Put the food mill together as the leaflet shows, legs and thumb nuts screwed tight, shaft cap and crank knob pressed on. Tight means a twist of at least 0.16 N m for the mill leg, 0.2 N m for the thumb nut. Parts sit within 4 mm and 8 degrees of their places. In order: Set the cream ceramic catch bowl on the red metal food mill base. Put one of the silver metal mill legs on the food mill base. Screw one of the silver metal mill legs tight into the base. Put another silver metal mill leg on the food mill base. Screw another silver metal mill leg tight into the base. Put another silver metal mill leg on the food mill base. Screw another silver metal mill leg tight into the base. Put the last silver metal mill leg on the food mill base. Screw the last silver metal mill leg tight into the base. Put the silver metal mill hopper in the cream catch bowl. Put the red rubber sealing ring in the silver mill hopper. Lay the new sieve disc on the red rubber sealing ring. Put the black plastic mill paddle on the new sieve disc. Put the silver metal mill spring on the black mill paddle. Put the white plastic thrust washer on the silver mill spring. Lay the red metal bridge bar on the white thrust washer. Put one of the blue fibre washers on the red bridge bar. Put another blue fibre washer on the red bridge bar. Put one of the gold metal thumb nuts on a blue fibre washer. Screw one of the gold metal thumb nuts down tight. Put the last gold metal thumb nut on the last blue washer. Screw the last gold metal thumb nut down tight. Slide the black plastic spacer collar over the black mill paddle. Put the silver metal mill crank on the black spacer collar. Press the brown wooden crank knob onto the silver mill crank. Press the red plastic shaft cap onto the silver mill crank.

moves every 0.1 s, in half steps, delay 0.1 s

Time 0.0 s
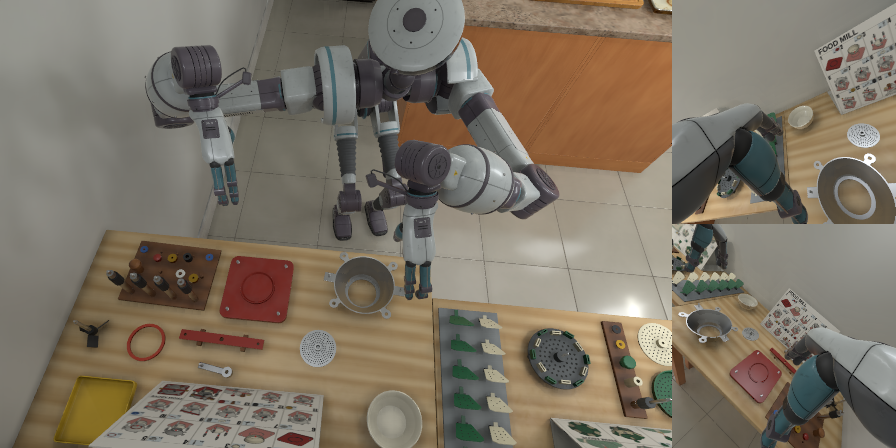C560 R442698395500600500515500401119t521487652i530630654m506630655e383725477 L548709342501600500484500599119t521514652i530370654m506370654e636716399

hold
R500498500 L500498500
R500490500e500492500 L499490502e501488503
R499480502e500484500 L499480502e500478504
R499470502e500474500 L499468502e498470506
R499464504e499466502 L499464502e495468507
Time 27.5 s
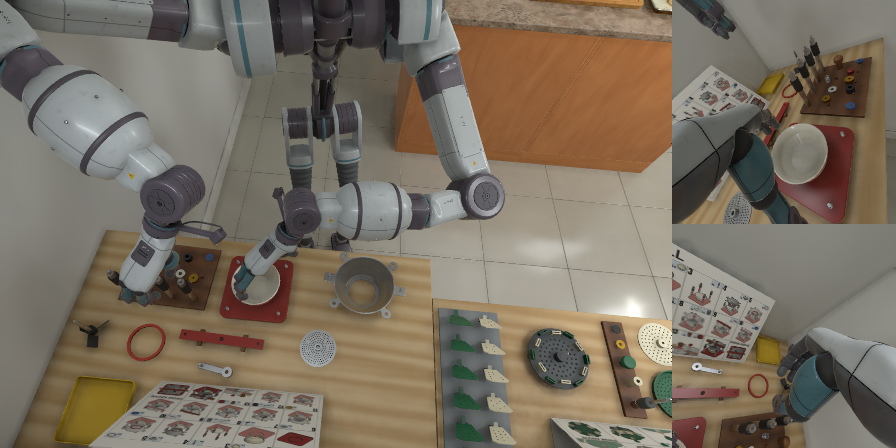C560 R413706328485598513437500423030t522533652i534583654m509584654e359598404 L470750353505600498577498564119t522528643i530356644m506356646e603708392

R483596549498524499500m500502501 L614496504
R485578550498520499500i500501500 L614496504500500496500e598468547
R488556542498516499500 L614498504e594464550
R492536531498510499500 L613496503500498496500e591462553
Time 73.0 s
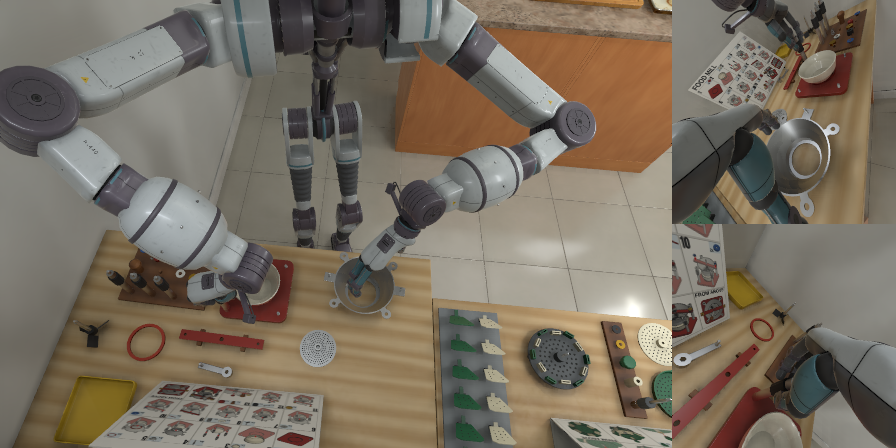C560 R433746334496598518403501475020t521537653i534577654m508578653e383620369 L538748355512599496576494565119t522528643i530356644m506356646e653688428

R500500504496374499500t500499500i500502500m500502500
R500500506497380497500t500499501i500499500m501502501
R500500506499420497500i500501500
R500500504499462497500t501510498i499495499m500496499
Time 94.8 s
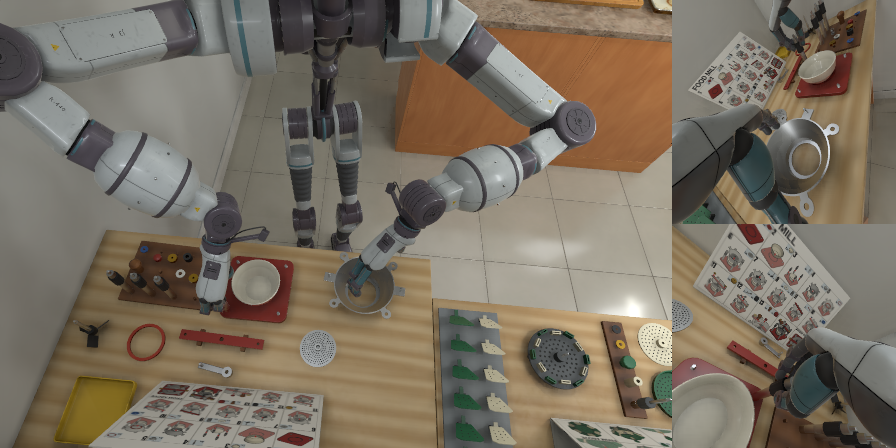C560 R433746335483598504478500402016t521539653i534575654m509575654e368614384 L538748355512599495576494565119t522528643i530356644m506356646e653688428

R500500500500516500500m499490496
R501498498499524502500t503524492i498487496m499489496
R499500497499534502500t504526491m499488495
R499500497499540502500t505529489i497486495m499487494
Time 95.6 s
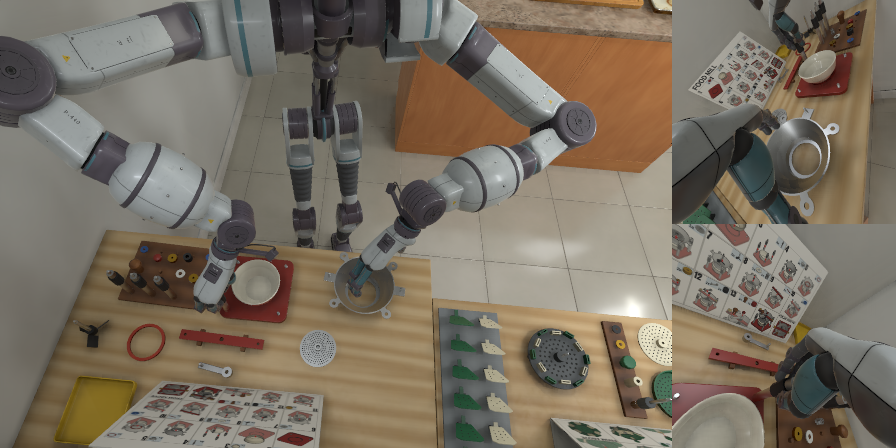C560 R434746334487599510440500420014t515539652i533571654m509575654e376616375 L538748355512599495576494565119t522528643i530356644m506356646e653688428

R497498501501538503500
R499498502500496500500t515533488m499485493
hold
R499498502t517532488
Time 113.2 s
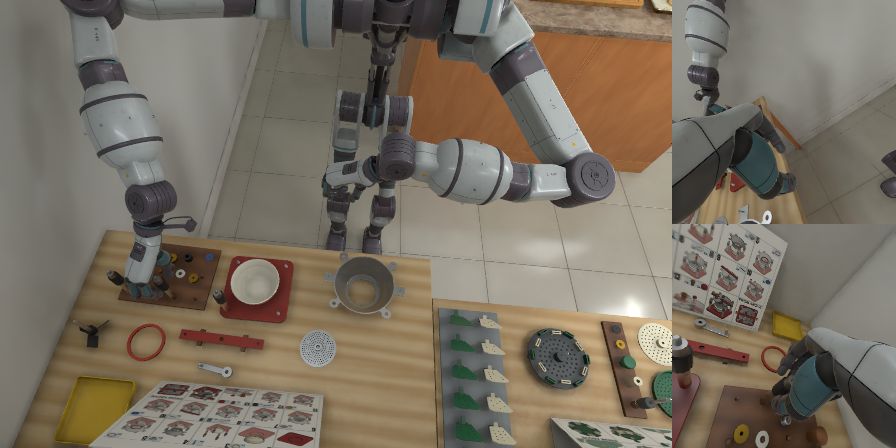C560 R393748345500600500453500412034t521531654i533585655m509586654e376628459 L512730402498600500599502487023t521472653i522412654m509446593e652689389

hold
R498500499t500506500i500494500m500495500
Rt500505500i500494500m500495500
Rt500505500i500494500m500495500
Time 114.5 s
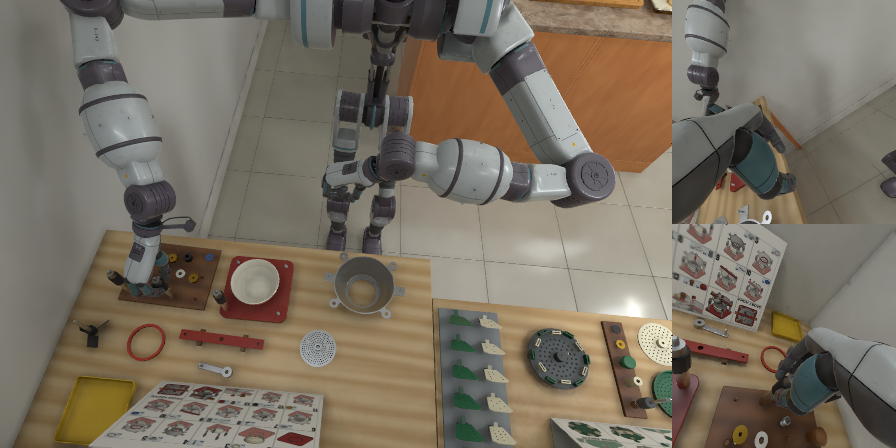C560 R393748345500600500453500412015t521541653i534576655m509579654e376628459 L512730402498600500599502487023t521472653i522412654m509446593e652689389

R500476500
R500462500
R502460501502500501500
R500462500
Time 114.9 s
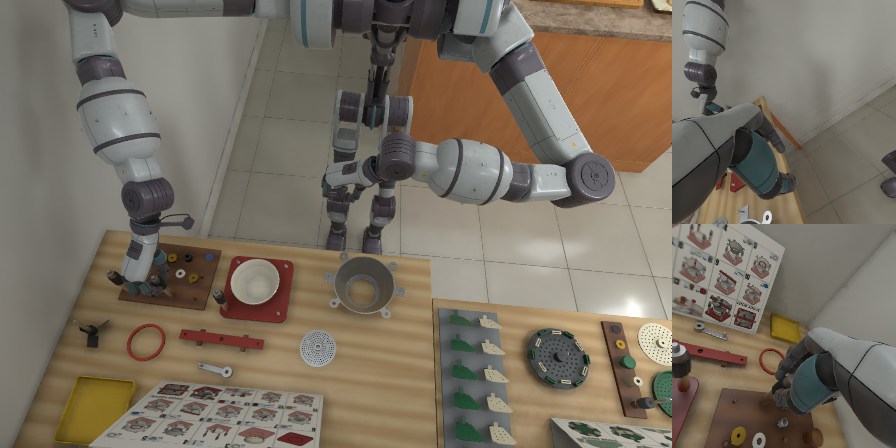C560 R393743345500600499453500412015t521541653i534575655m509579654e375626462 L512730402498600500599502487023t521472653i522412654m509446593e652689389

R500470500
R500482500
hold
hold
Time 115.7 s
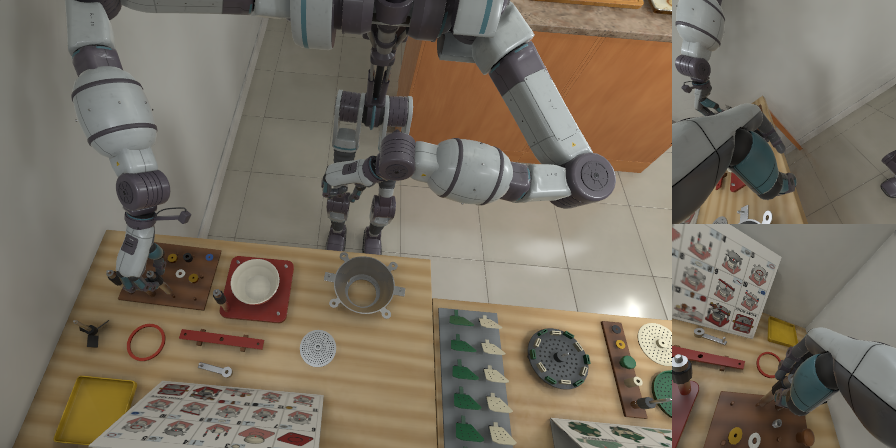C560 R393738345500600501453501412015t521541653i534575655m509579654e376623462 L512731402498600500599502487023t521472653i522412654m509446593e652690389

R499494497e531428458
Re537430448
Re541428449
Re545432445
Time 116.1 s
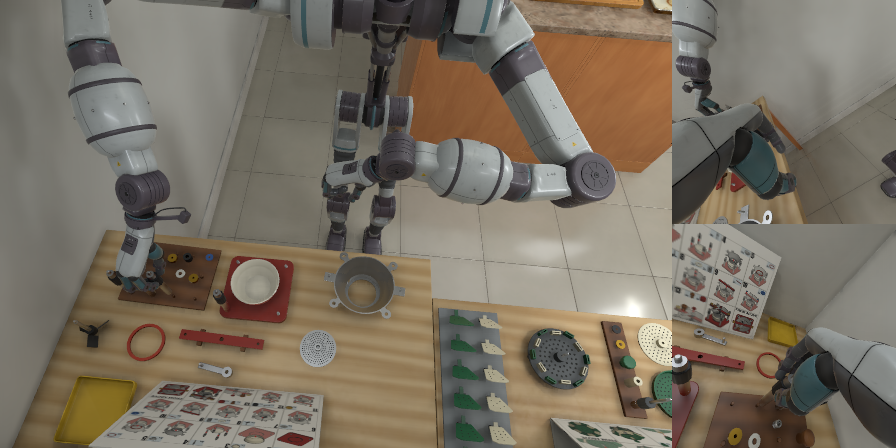C560 R393738345500600500453500412015t521541653i534575655m509579654e382609453 L512730402498600500599502487023t521472653i522412654m509446593e652689389

Re546438447
R500498500e549442446
Re551446447
R499500502e551454447
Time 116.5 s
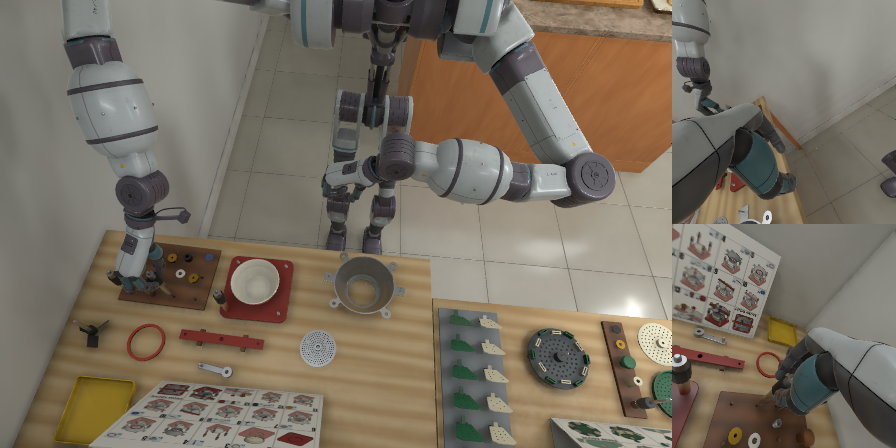C560 R393737345501600500453500412015t521541653i534575655m509579654e392597443 L512730402498600500599502487023t521472653i522412654m509446593e652689389

Re549460450
Re549464452
R500500500t502514496e548470454
Re544478459
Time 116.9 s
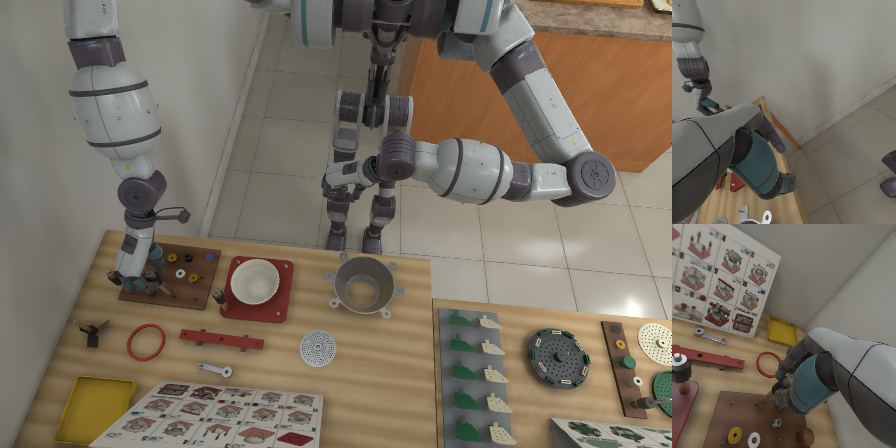C560 R393737345501600500453500412015t521541653i534575655m509579654e401590434 L512730402498600500599502487023t521472653i522412654m509446593e652689389

hold
R500500500502502501500
hold
R500498500
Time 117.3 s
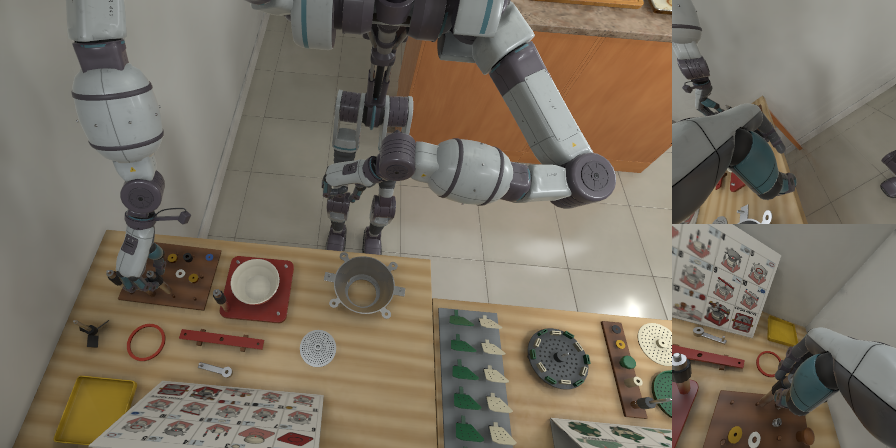C560 R393737345500600500453500412015t522541653i534575655m509578654e405588431 L512730402498600499599502487023t521472653i522412654m509446593e652689389

hold
hold
R511490511500490500500
R521480523500478500500e466494553
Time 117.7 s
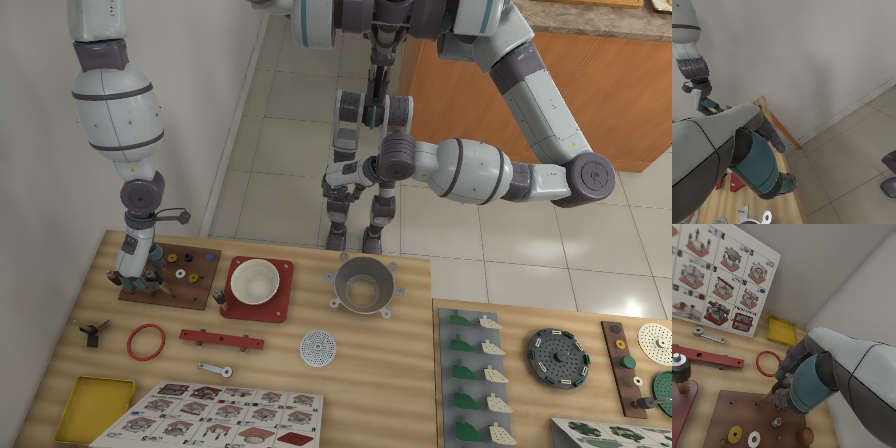C560 R394737346500600501455501411015t522541653i534575655m509578654e405588431 L512731402498600500599502487023t521472653i522412654m509446593e652689389

R532468534498468499500e460490570
R540466541498464499500e467486569
R546468541498460499500
R551472539501460498500
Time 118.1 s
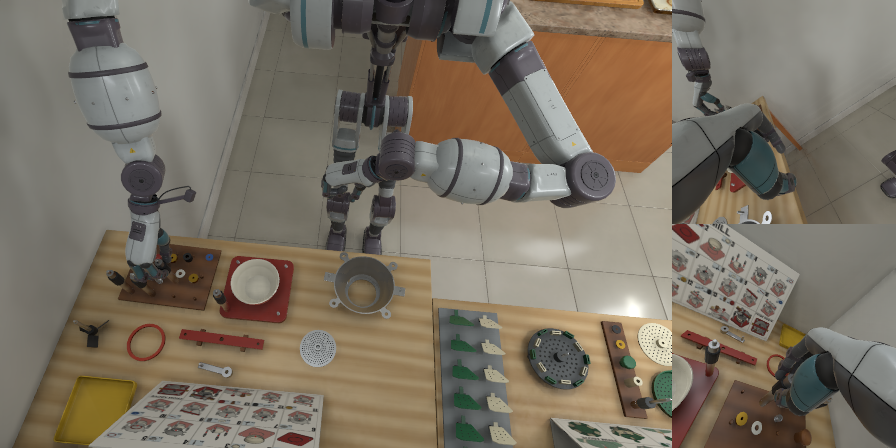C560 R401731353499600499477499403015t522541653i534575655m509578654e397585445 L512730402498600500599502487023t521472653i522412654m509446593e652689389

R554478538501460498500
R556478537501460498500
R556484537501460498500
R559486536503460499500
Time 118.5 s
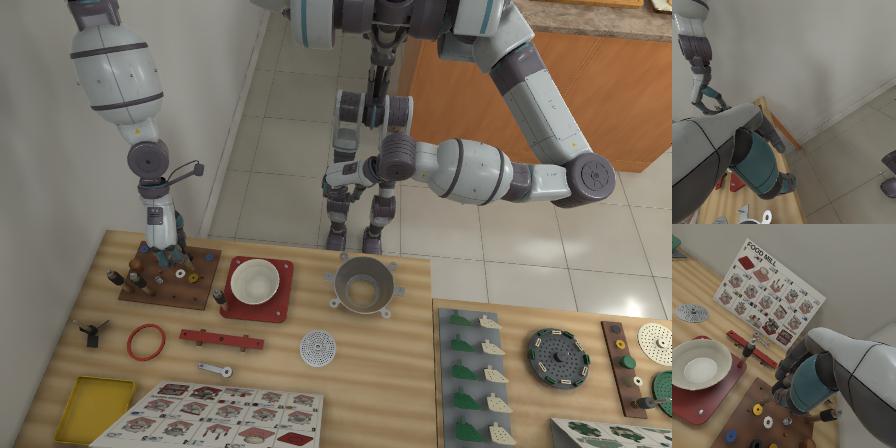C560 R412727360500600499505499400015t522541653i534575655m509578654e394583454 L512730402498600500599502487023t521472653i522412654m509446593e652689389

R560490534503460499500
R562494533501460498500
R562502528501460498500
R562510528501460498500
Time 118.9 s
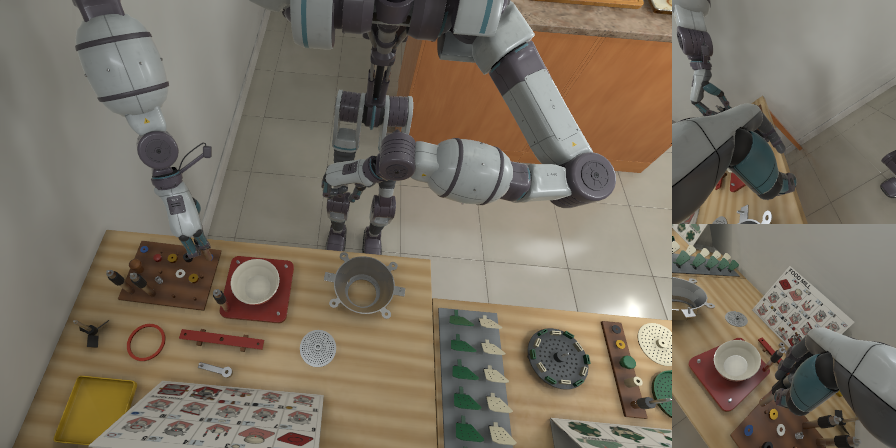C560 R425726367499600500532500405015t522541653i534575655m509578654e393583458 L512730402498600500599502487023t521472653i522412654m509446593e652689389

R558520522501460498500
R553530518501462498500
R539536509501466498500
R525538503501472498500
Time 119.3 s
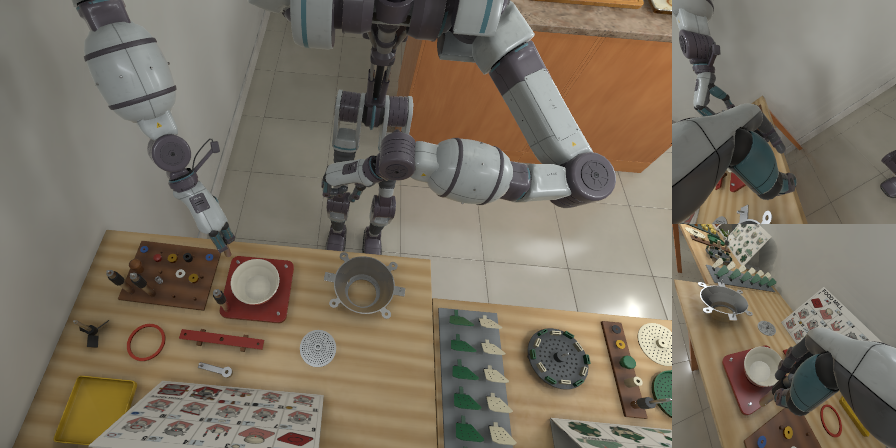C560 R435731371499600500556500417015t522541653i534575655m509578654e391589455 L512730402498600500599502487023t521472653i522412654m509446593e652689389

R511530498501482498500
R505520498501488498500
R503508499
hold
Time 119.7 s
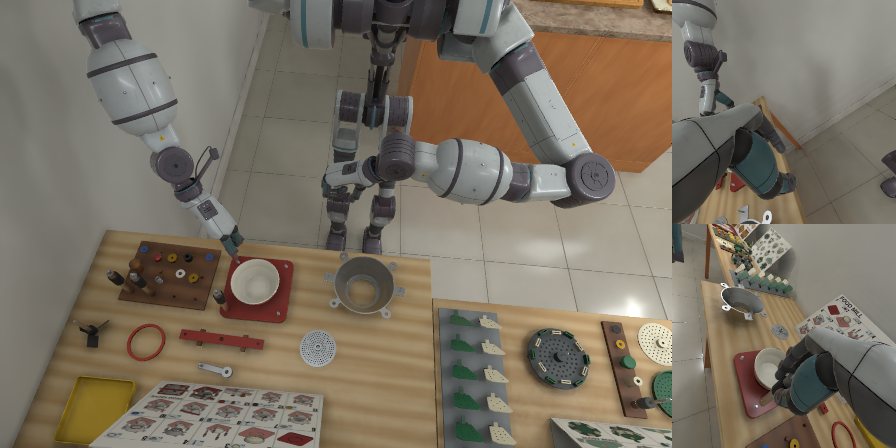C560 R437736370500600500564500423015t522541653i534575655m509578654e389594452 L512730402498600500599502487023t521472653i522412654m509446593e652689389

hold
Rt503513496m499493497
hold
R497508501499500497500
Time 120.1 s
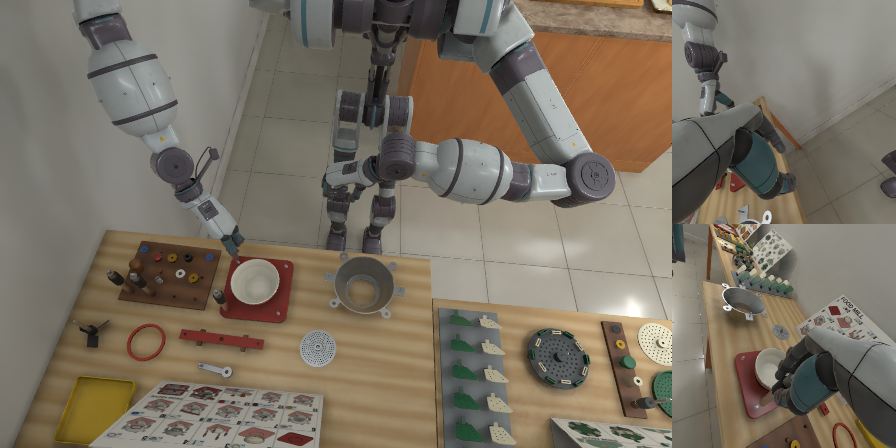C560 R437736370500600500564500423015t522541653i534576655m509578654e389594452 L512730402498600500599502487023t521472653i522412654m509446593e652689389

R492524505498500495500
R488534508498500493500
R491532507
R497518503499500497500
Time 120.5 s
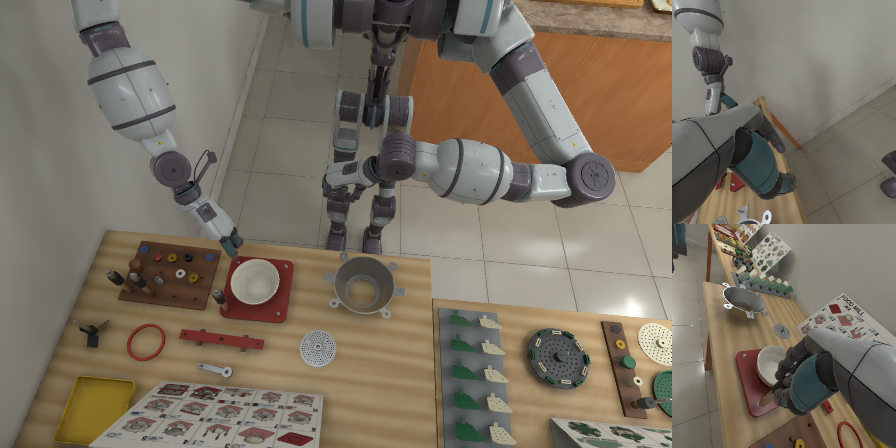C560 R435741371504600499564497423015t523541653i534576655m508578654e384601455 L512730402498600500599502487023t521472653i522412654m509446593e652690389

hold
R503500499
hold
hold
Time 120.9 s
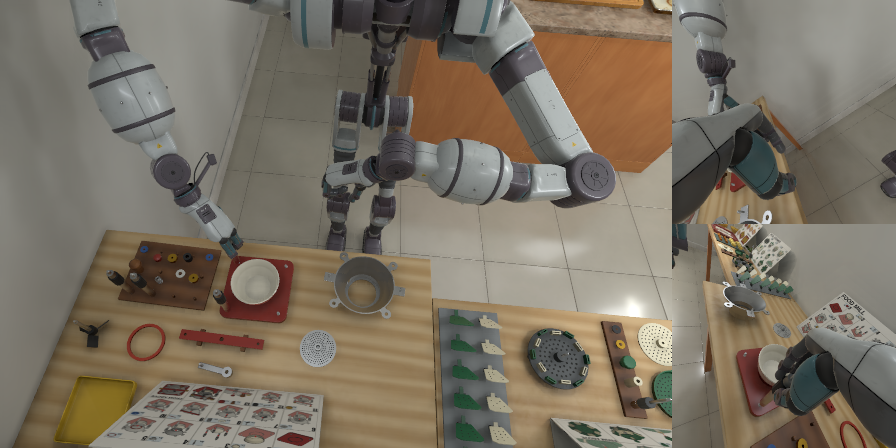C560 R436742371504600499564497423015t523541653i534576655m508578654e384603455 L513730402498600500599502487023t521472653i522412654m509446593e652689389

hold
Rt501513496i498492497m500493498
R498500499
hold
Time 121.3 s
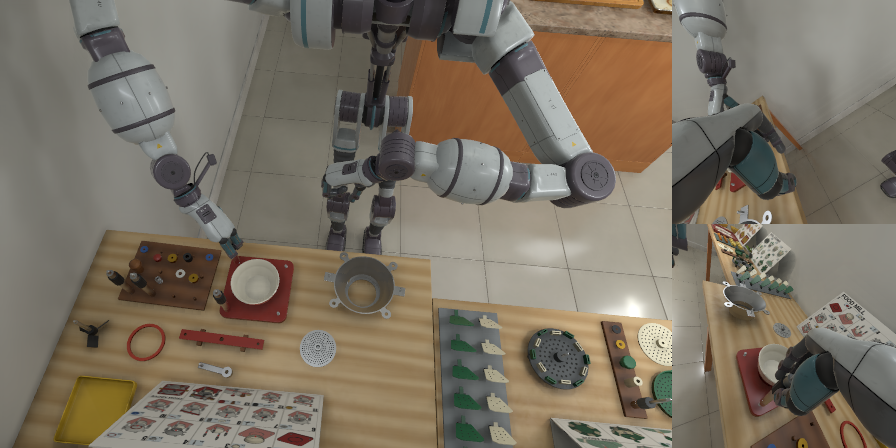C560 R435743371504600499564497423015t522540653i534575654m509578654e384603455 L512730402498600500599502487023t521472653i522412654m509446593e652689389

hold
R500498500
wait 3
R502504501
R501508503
R501510503
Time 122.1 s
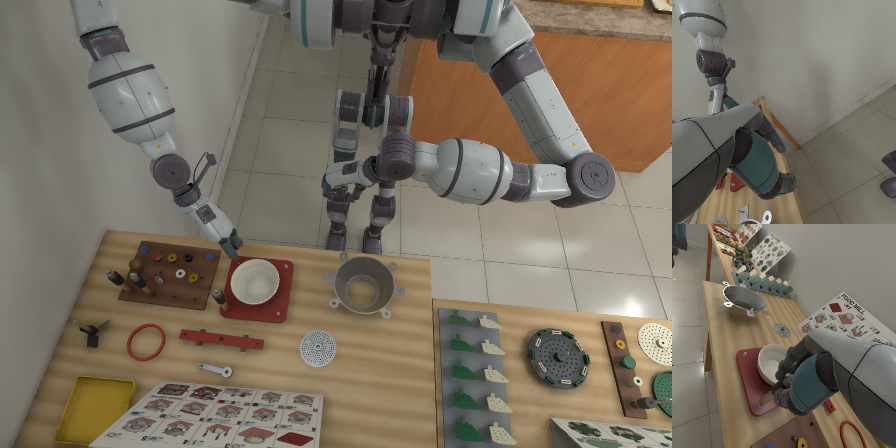C560 R435743371504600499564497423015t522540653i534575654m509577654e384603455 L512730402498600500599502487023t521472653i522412654m509446593e652689389

R500510500
R500510500t500514496m500494498
R500512500
R500510500
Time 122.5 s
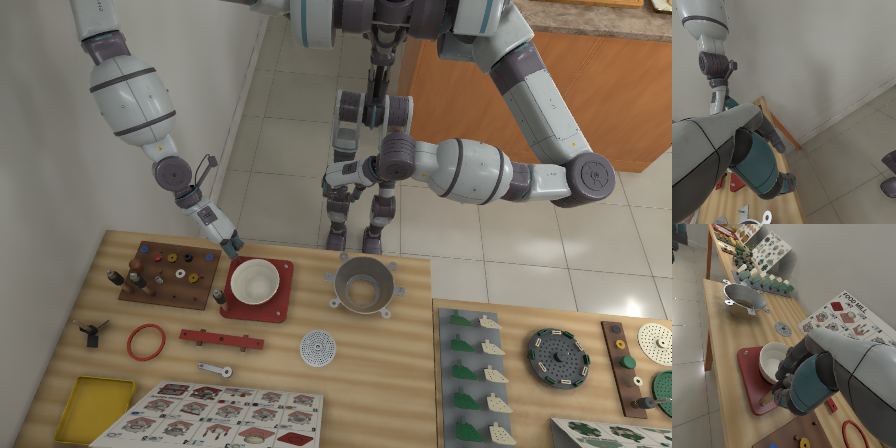C560 R435745371504600499564497423015t522540653i534575654m509578654e383605454 L512730402498600500599502487023t521472653i522412654m509446593e652689389

R500510500
R498498499
hold
R499500497
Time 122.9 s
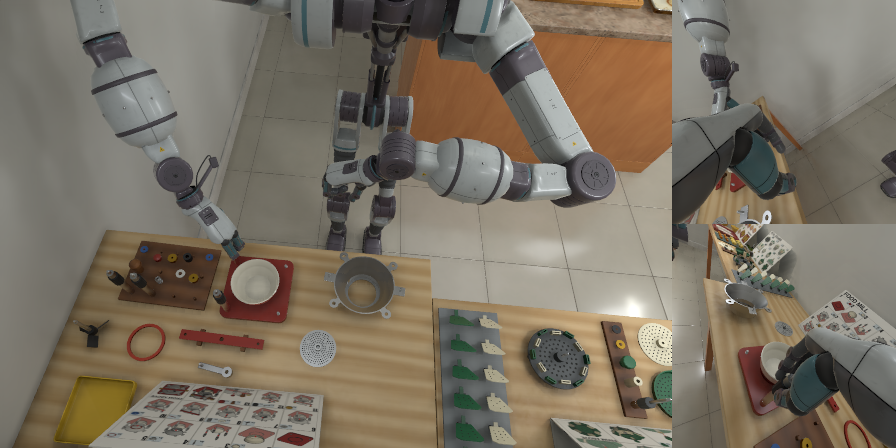C560 R436746372504600499564497423015t522541653i534576654m509578654e383606455 L513731402498600500599502487023t521472653i522412654m509446593e652690389

hold
hold
hold
R498500493503542503500t500513497i499493498
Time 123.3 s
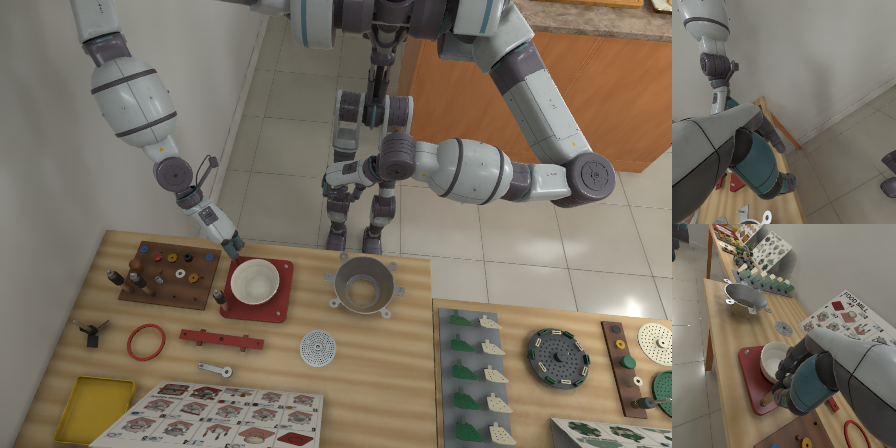C560 R436746372504600499564497423015t522541653i534575654m509578654e383606454 L512730402498600500599502487023t521472653i522412654m509446593e652689389

R501500492503586508500t500511497i499494498m500495498
R500500494503612508500t499510497m500496498
R498502495502614505500t498510497i499496499m500498499e505512476
R497502497501616503500t499509497i499497499m500499499
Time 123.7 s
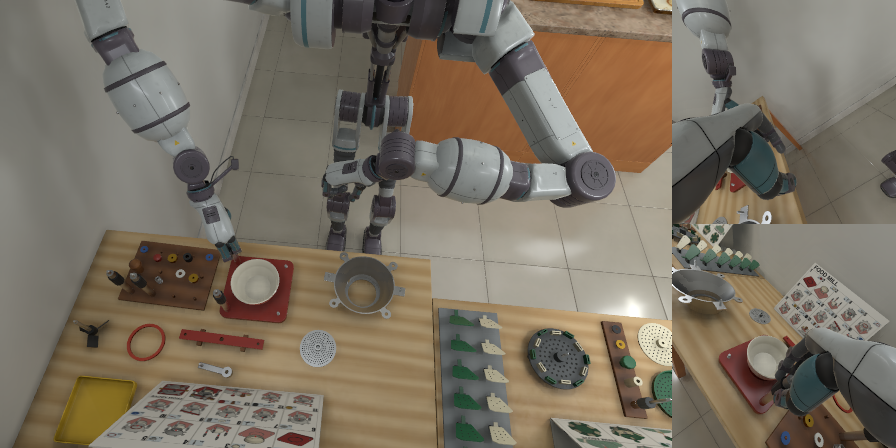C560 R436745371501600500513500401016t522539653i534574654m509576654e384604452 L513730402498600499599502487023t521472653i522412654m509446593e652689389

R497502497500616504500t500510498e518528436
R496502499502618505500e535526411
R496502499502618505500t500514496i499497499m500497499
R500506500502616505500t501515496m500497499e555522392
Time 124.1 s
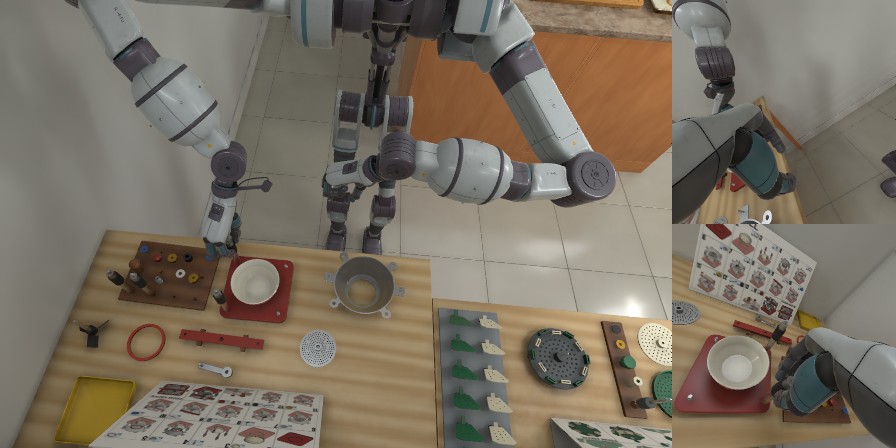C560 R436745371502600500437501422017t521537654i534574654m509576653e389610438 L512730402498600499599502487023t521472653i522412654m509446593e652690389

R499502497502616505500t502512497m500498500
R499504497502616505500
R498504499503612503500
R498502499503576503500
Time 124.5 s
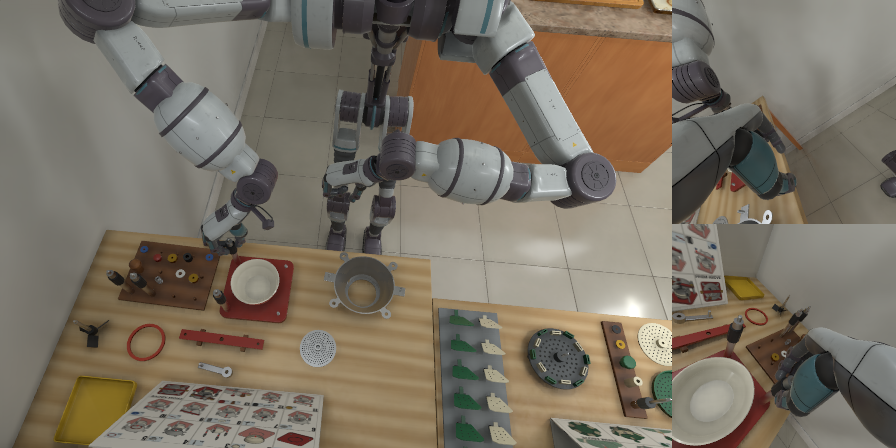C560 R436745371501600499400501490016t520538653i534575654m509576654e398614422 L513730402498600500599502487023t521472653i522412654m509446593e652690389

R500502500504534501500t503511497i499497499
R498502499502508501500t503510498
hold
hold
